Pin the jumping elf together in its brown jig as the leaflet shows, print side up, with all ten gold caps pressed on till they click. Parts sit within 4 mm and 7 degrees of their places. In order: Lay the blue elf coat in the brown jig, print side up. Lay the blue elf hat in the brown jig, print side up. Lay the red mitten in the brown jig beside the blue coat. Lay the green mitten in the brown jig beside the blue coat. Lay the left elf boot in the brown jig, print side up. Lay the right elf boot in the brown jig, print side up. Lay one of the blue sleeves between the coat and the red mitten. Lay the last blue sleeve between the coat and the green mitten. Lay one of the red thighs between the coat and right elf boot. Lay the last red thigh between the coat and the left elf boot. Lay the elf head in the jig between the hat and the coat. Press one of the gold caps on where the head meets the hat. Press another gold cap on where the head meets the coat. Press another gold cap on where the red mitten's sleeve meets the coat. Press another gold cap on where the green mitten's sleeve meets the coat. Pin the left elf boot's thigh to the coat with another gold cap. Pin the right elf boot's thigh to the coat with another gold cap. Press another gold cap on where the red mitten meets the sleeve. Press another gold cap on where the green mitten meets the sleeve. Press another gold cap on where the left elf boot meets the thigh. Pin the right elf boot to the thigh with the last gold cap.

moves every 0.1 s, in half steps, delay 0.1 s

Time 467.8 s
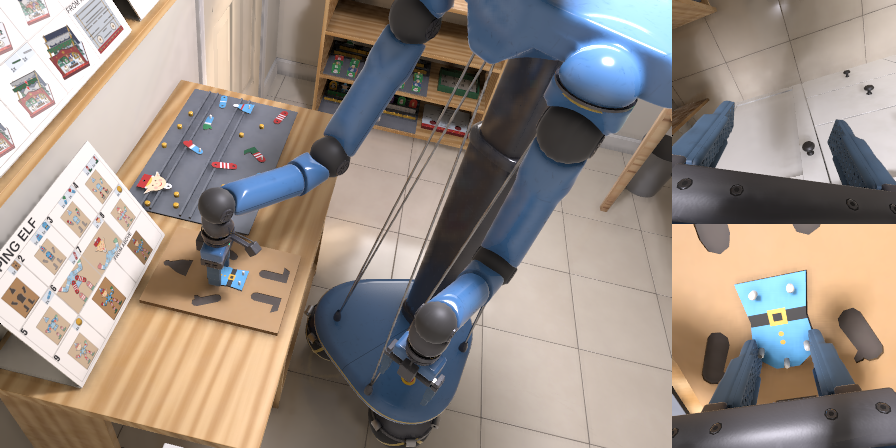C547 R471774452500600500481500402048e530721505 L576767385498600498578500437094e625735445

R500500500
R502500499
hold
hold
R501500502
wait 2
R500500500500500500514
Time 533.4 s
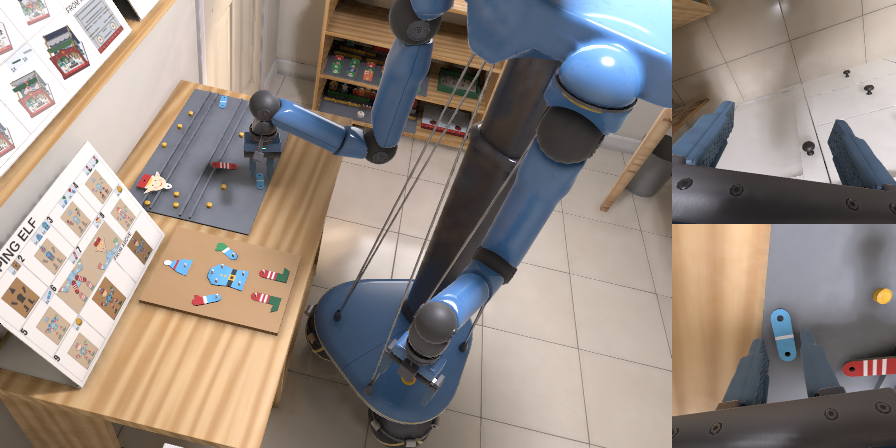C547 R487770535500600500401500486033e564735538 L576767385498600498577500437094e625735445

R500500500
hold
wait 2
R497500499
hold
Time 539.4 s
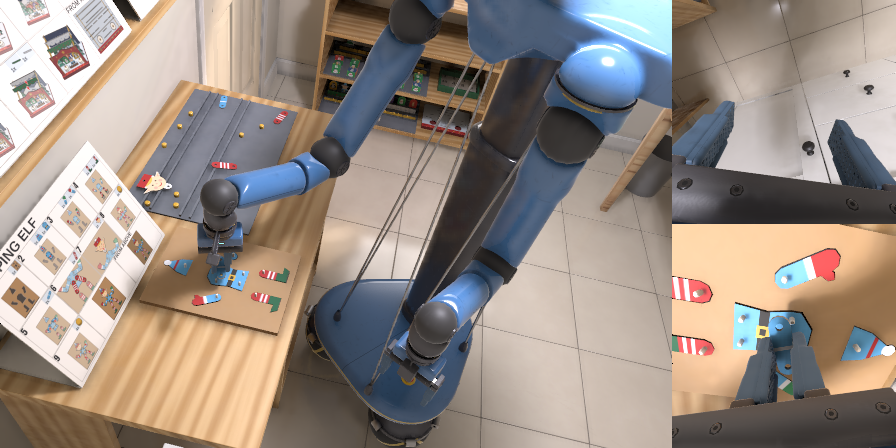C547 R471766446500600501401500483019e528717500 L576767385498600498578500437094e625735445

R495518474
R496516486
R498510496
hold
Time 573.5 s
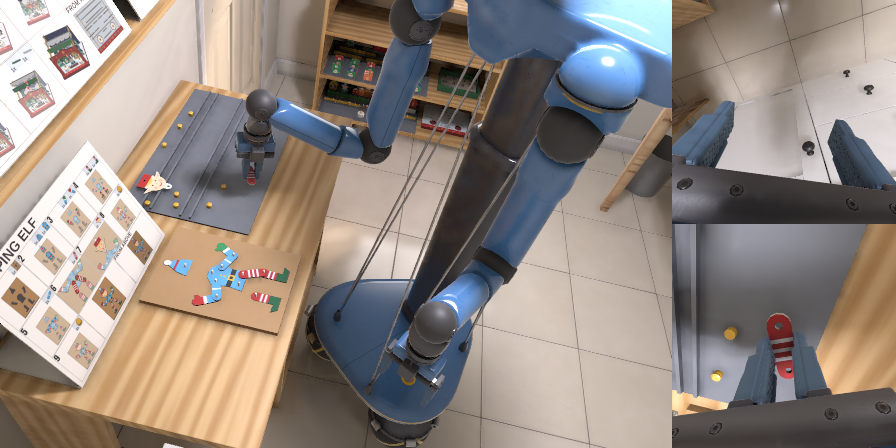C547 R481764522492600499595508529021e558735537 L576767385498600498578500437094e625735445

R496498380497470499500
R499502383498472496500
R502502384498472496500
R504500383499472498500
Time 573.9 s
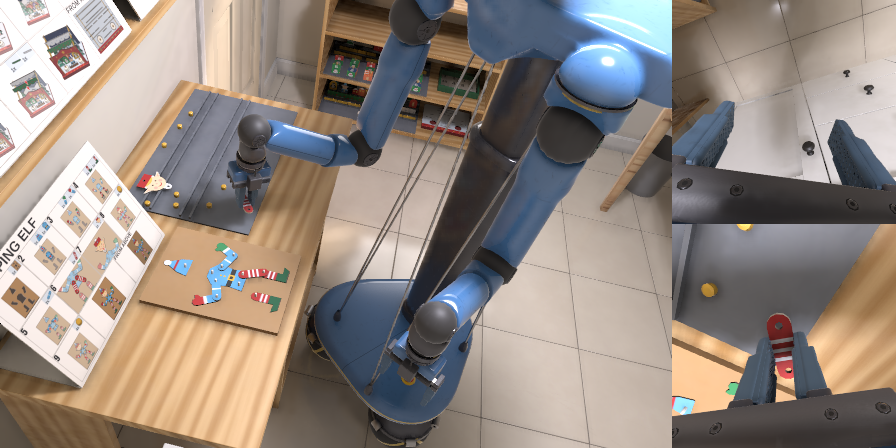C547 R481764496494600497587507550021e551734531 L576767385498600498578500437094e625735445

R506500382500472496500
R508500383502472495500
R510500382504472494500
R514502383504472494500
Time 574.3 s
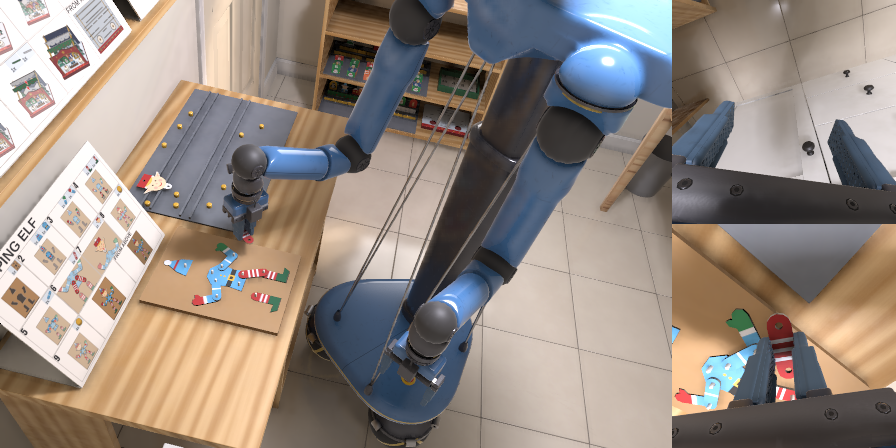C547 R483764470498600499574502567021e543730519 L576767385498600498578500437094e625735445

R517502388502472495500
R518506401499476498500
R517510414497480499500
R512514438500484500500
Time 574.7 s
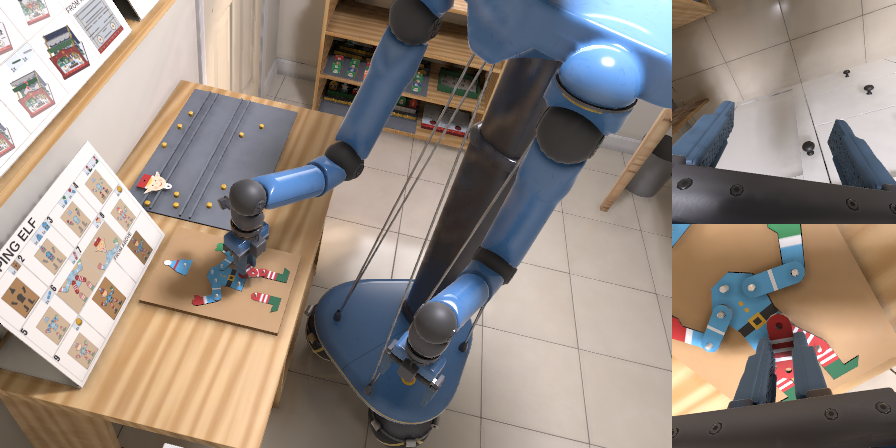C547 R487766448500600500560500580021e538725507 L576767385498600498577500437094e625735445

R505516461500490500500
R501516478
R502514488498498501500
R500508496
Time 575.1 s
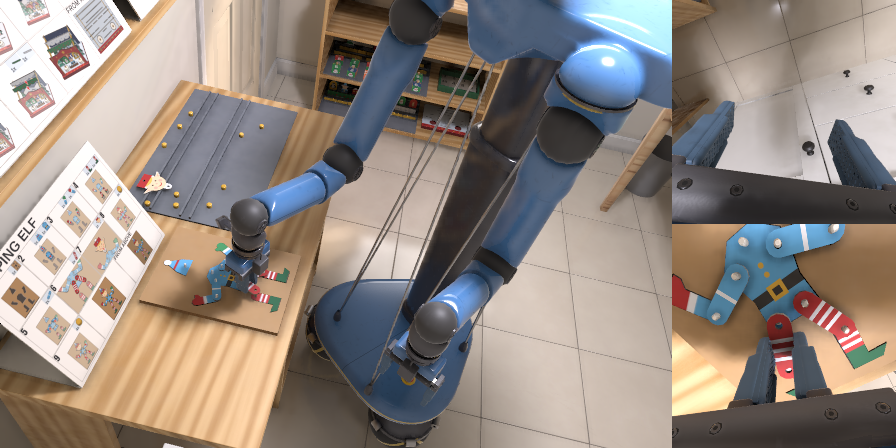C547 R488770442500600500556500583021e538723503 L576767385498600498577500437094e625735445

hold
hold
R500500500
R500502500
R501508502
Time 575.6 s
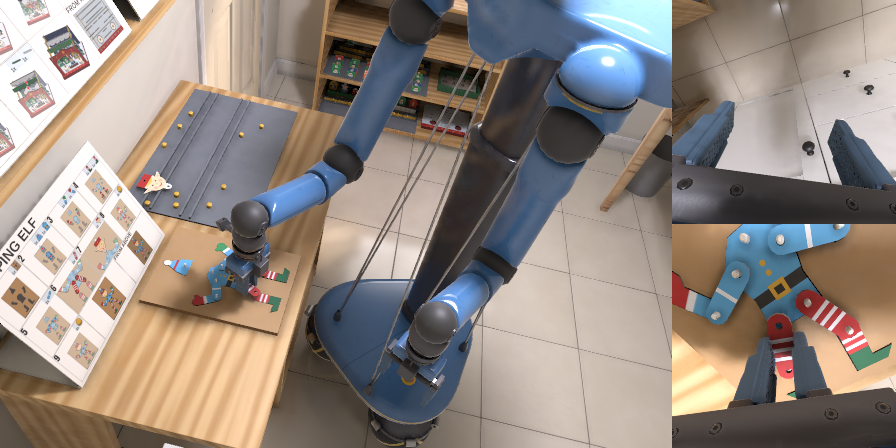C547 R488770441500600500556500583021e538723503 L576767385498600498578500437094e625735445

R501512502
R501512502
R501514502
R500514500
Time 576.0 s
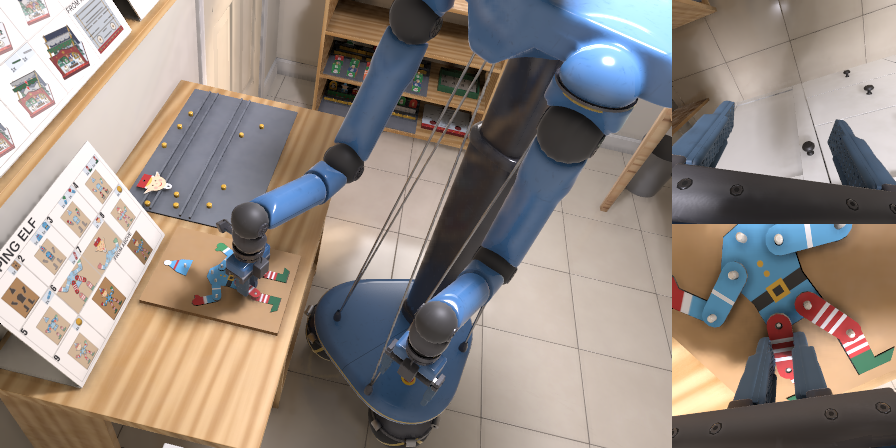C547 R488773442500600500556500583021e538723504 L576767386498600498578500437094e625735445

hold
R500500500
R501500502500498500500
hold
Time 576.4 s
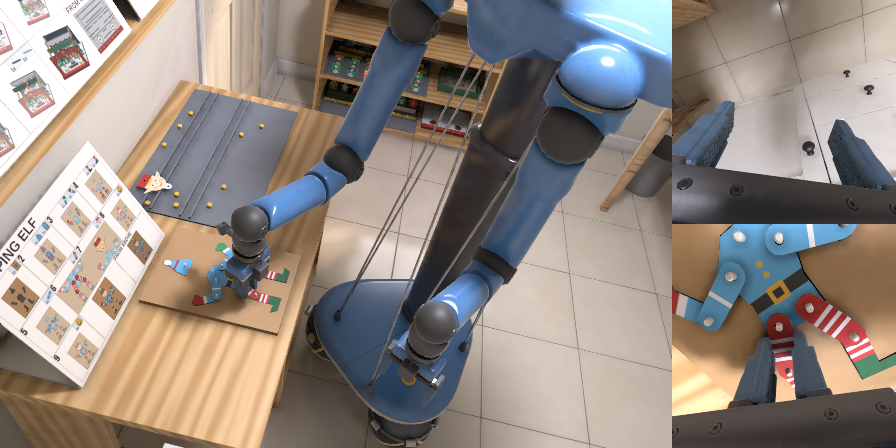C547 R488774442500600500556500583021e538723504 L576767385498600498578500437094e625735445

hold
hold
R500500500500500500514
hold
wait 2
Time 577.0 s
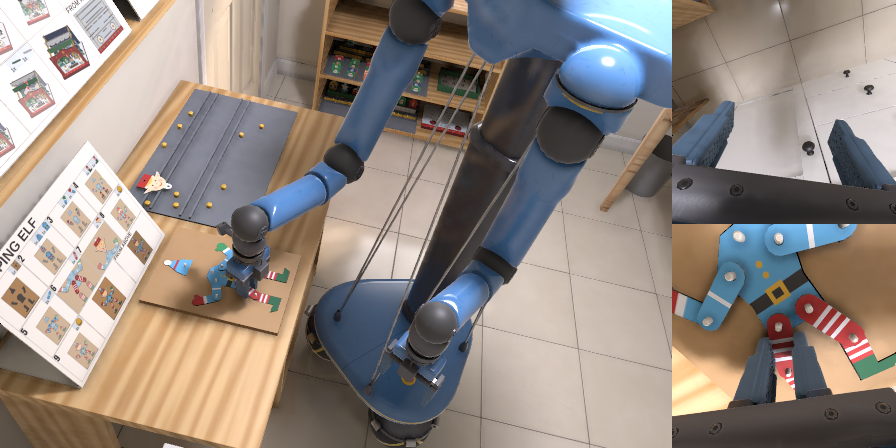C547 R488774442500600500555500583029e538723504 L576767385498600498577500437094e625735445

hold
hold
R500498500
R500494500
R500488500
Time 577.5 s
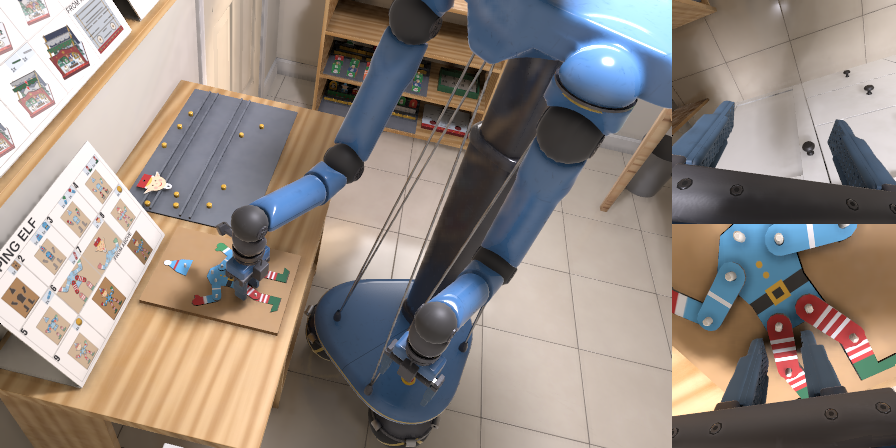C547 R488773442500600500555500583035e538723504 L576767385498600498578500437094e625735445

R500480500
R500474500
R500470500
R501470502
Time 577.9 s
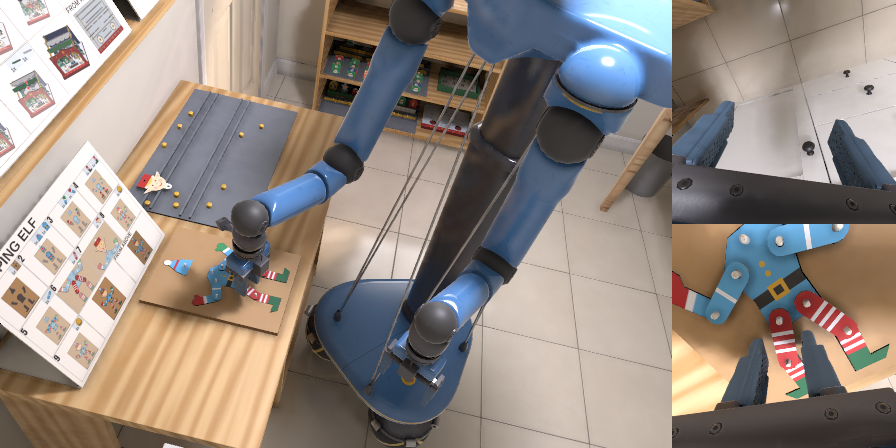C547 R488768442500600500555500583035e538723503 L576767385498600498577500437094e625735445

R501480502
hold
hold
hold
R490490511500510500527
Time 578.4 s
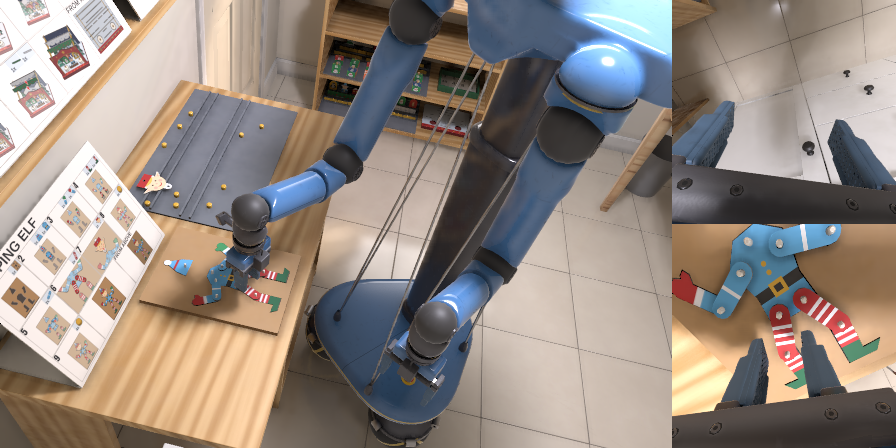C547 R488766442500600500555500583035e538723503 L576767385498600498578500437094e625735445

R479482522500524500500
R466482537500538500500
R452488551500550500500
R438494568500564500500
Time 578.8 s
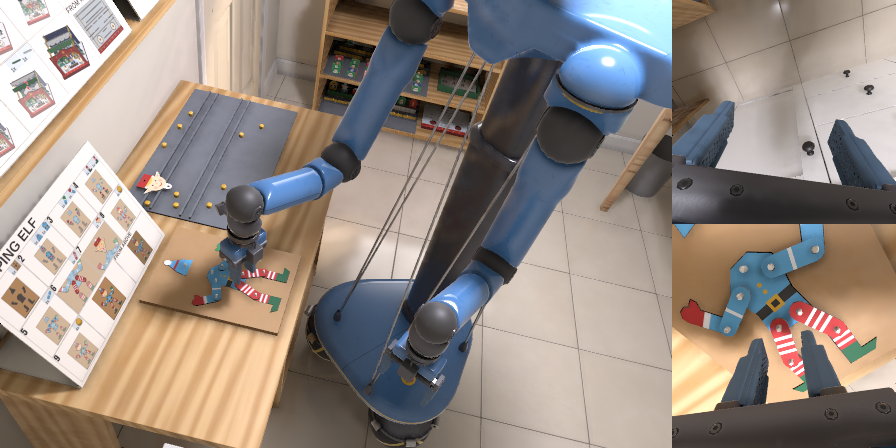C547 R482762448500600500572500569043e535723506 L576767385498600498577500437094e625735445

R429496577500574500500
R426496580500576500500
R426494580500576500500
R424496581500578500500
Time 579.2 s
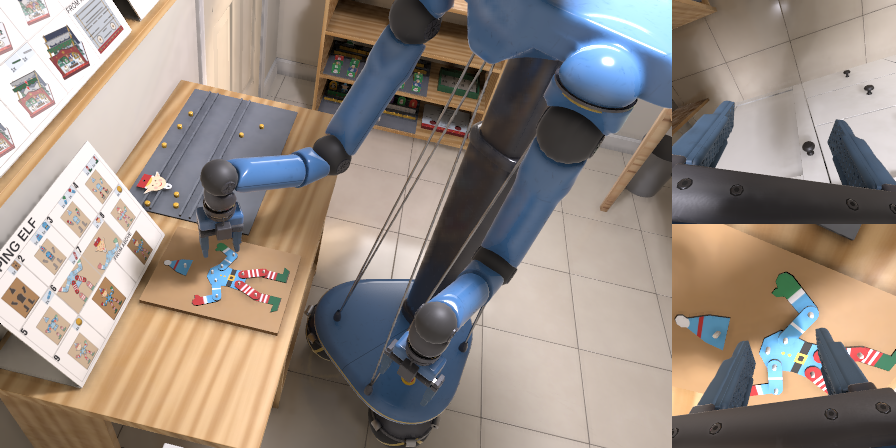C547 R466762465500600500598500520062e528722512 L576767385498600498577500437094e625735445

R424502581502578499500
R425504578502578499500
R425502578501578502500
R426498580501576502500
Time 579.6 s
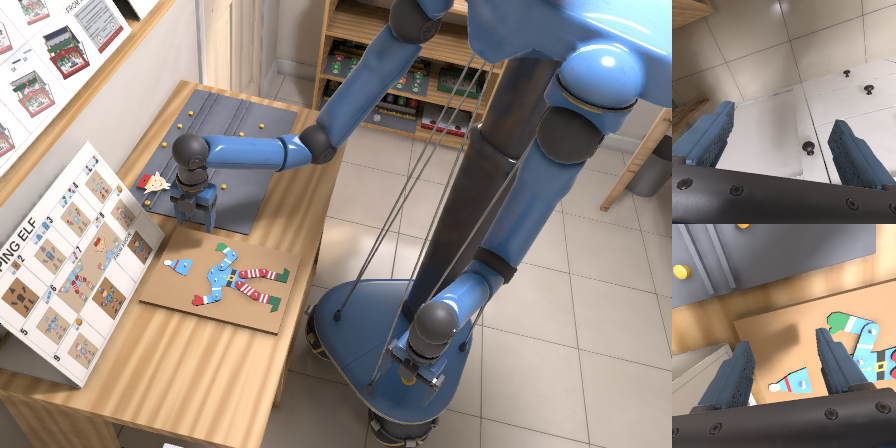C547 R449762483501600500592499460062e519719517 L576767385498600498578500437094e625735445

R427498582500576500500
R426498580500578500500
R425500578501578502500
R423500579501578502500
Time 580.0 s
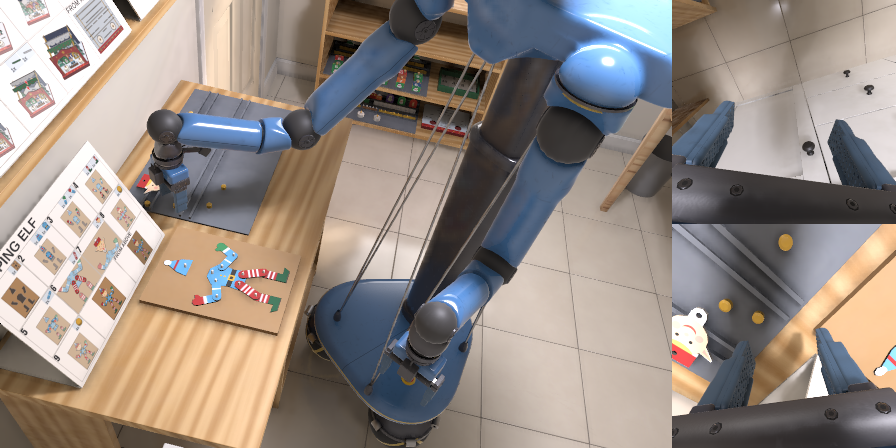C547 R433762500501600500554499416062e507711523 L576767385498600498578500437094e625735445

R426500580501576502500
R434500570501568502500
R446500556500556500500
R463498540500540500500
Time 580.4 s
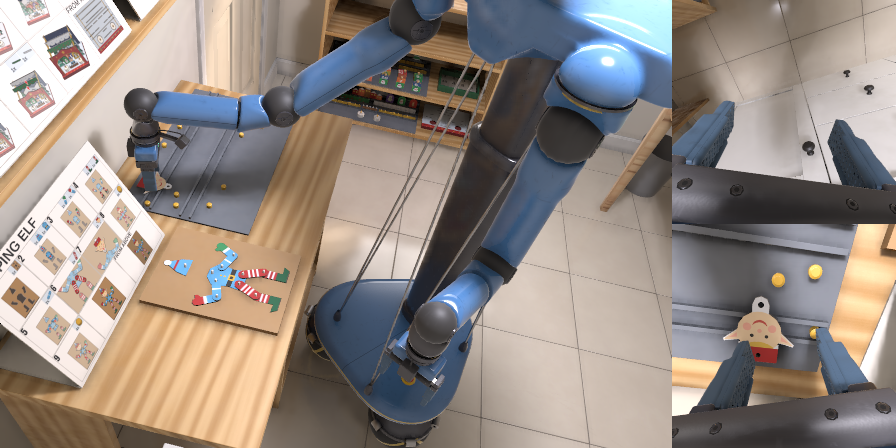C547 R417763517500600500502500400062e494699529 L576767385498600498578500437094e625735445

R475496528501528502500
R486496517501516502500
R491496508501508502500
hold
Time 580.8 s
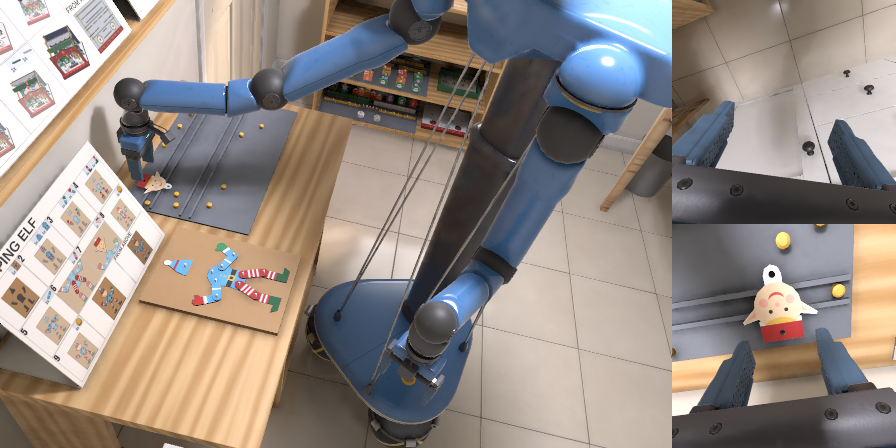C547 R412762522500600500483500402062e491694531 L576767385498600498578500437094e625735445

hold
R500500500
hold
R500500500
R500508500e498508501 L500510500e500510500
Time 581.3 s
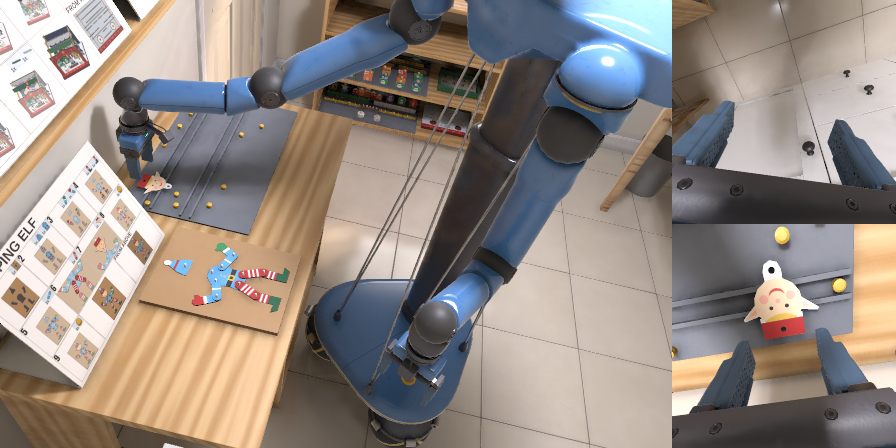C547 R412762522500600500482500402062e491694531 L576767385498600498578500437094e625735445

R500522500e498522501 L500524500e500524500
R500532500e500532500 L500532500e500534500
R500526500e500528500 L500526500e500530500
R500512500e500514500 L500512500e500516500
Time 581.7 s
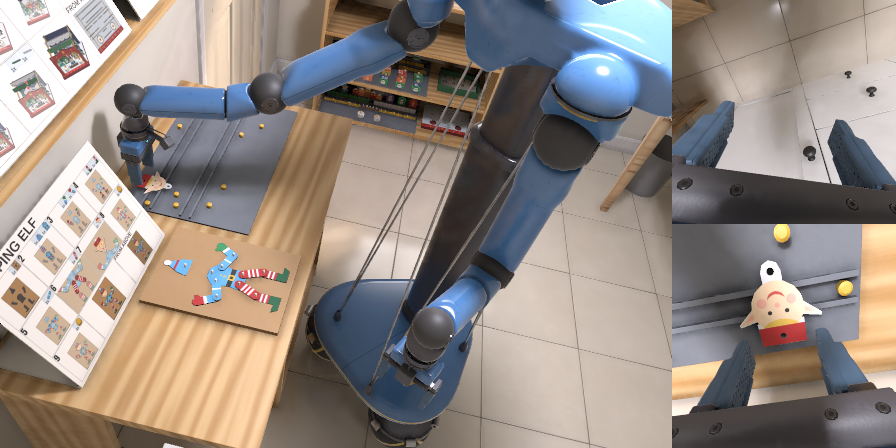C547 R411768522500600500482500402062e491700531 L576773385498600498577500437094e625741445

hold
hold
hold
hold
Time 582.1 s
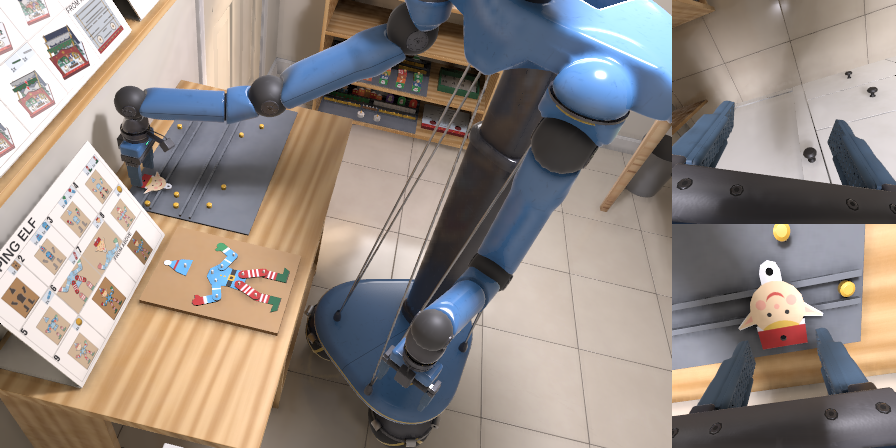C547 R412768522500600500482500402062e491700531 L576773385498600498578500437094e625741445

R502510499
R503520501
R503522501499500498500
R500516500
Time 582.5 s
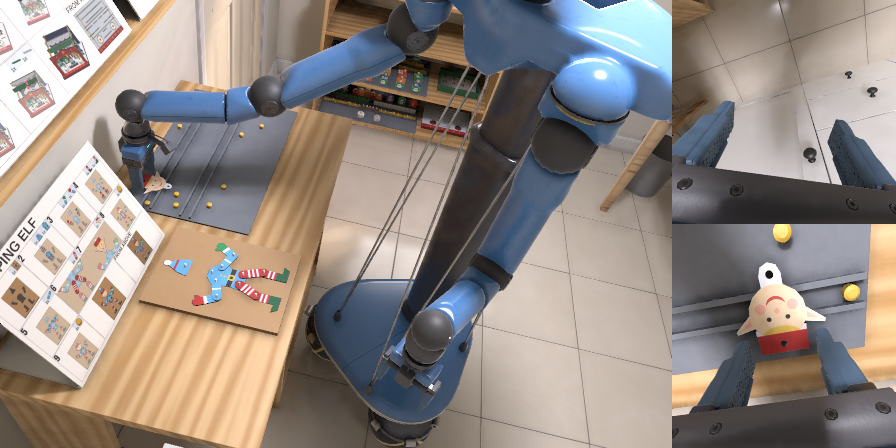C547 R412772522500600500482500402062e490699531 L576773385498600498578500437094e625741445

R500512500
R500510500
hold
hold
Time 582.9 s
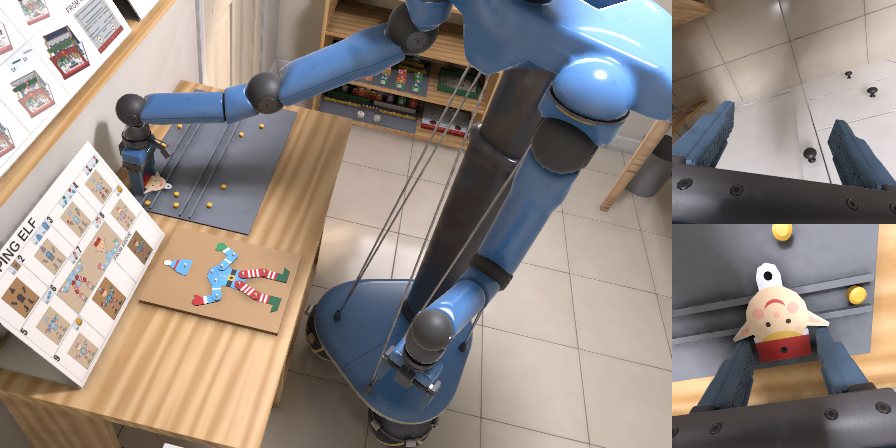C547 R412774522500600500482500402062e489698531 L576773385498600498578500437094e625741445

hold
R500500500500500500476
hold
hold
hold
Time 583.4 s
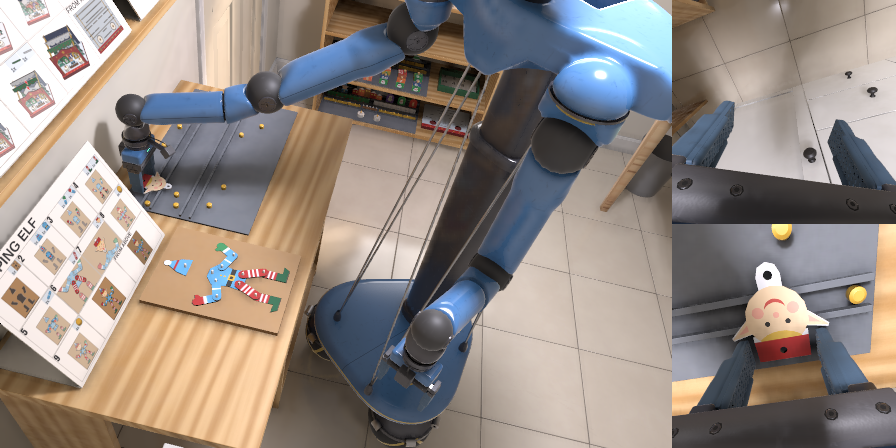C547 R412774522500600500482500402062e489698531 L576773385498600498578500437094e625741445

hold
hold
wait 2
R500496500
R500492500
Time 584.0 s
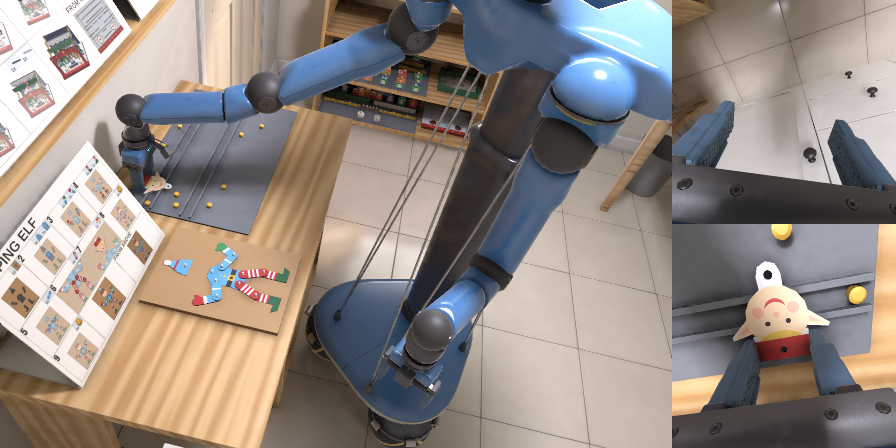C547 R412774522500600500482500402049e489698530 L576773385498600498577500437094e625741445

R500486500
R500478500
R502472499
R500468500
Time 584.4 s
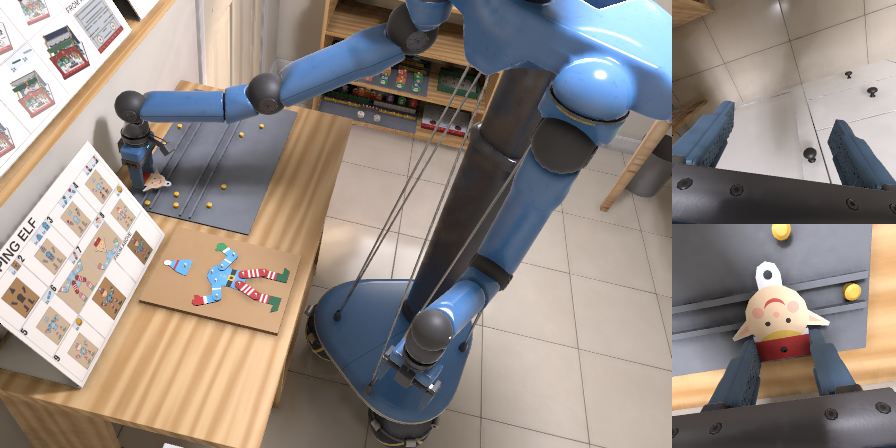C547 R412770522500600500482500402049e490700531 L576773385498600498578500437094e625741445

R500472500
hold
hold
hold
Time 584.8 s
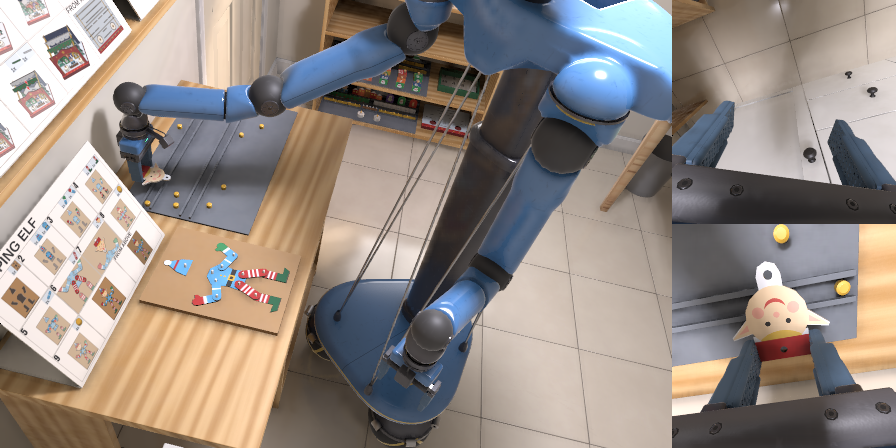C547 R412766522500600500482500402049e491700531 L576773385498600498578500437094e625741445

hold
R507496486
R516492471
R529492452
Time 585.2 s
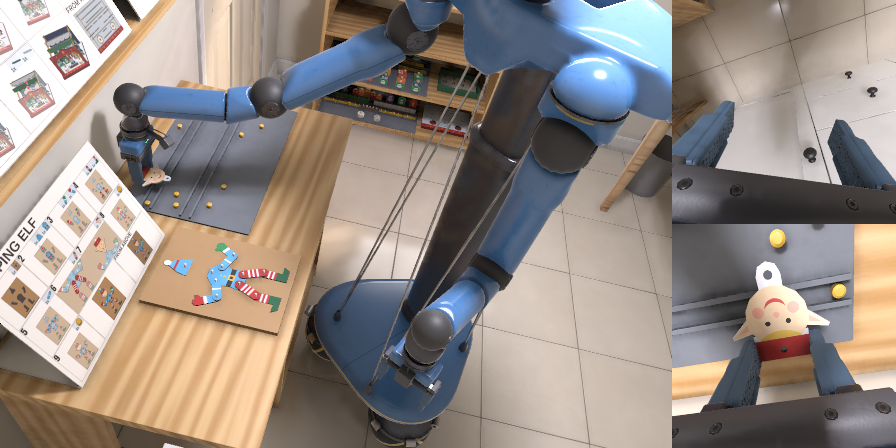C547 R413765519500600500482500402049e492702529 L576773386498600498578500437094e625741445

R539494435
R547498418
R553500405
R557502399
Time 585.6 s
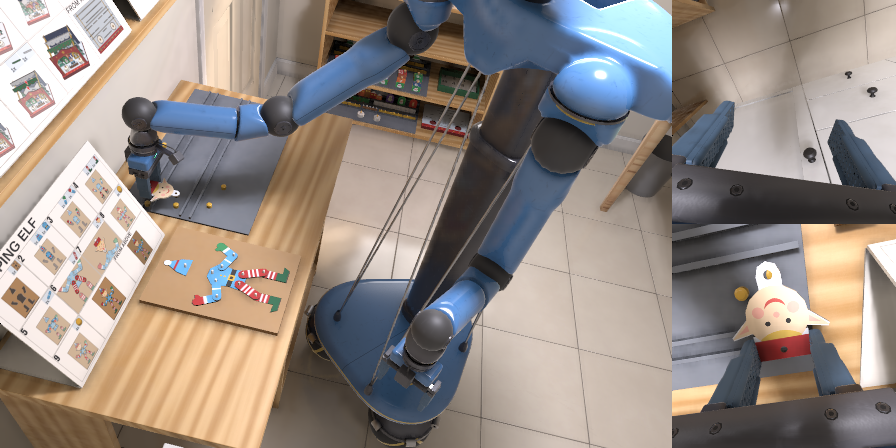C547 R423764502500600500482500402049e500711522 L576773385498600498578500437094e625741445

R557502401500500500500
R557500401
R557500401
R557502401
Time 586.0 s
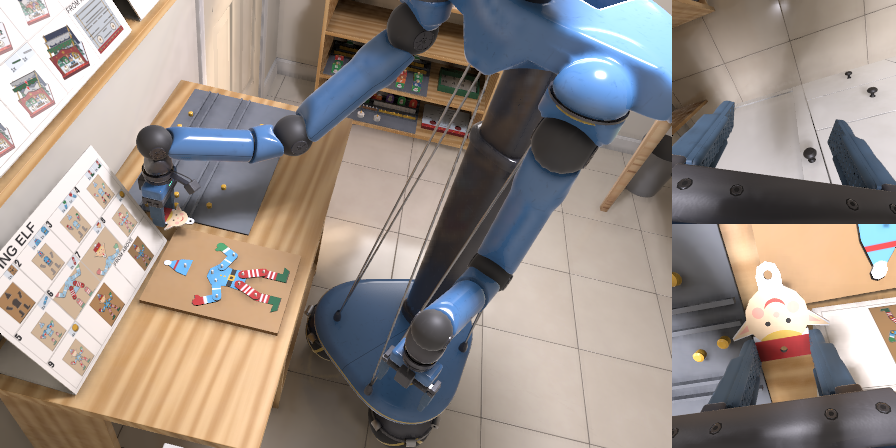C547 R436765480500600500482500402049e508716512 L576773386498600498577500437094e625741445

R558504403
R552510414
R543514427
R530514448
